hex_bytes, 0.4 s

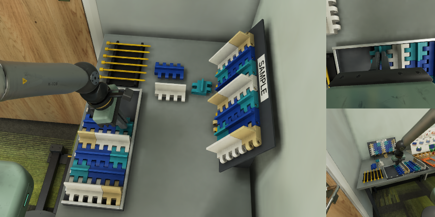R -116 831 477, 34 94 -3, -10 0 -99, 5. Base. Camera 1695, 0 84 54, 100 0 0

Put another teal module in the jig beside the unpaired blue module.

800800800800800800C02800800800
